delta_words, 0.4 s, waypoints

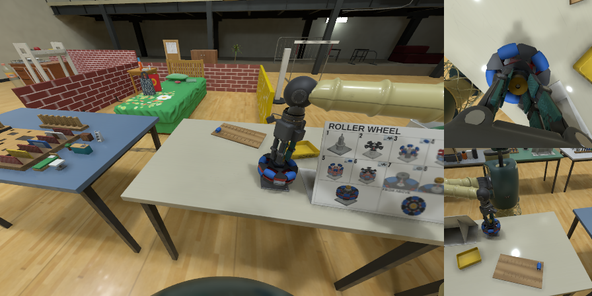R 221 356 429, 0 100 0, 89 0 46, 31. Base. Camera 494, 0 60 80, 100 0 0

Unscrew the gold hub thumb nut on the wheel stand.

R left 1 cw 22 open 11 B500500500
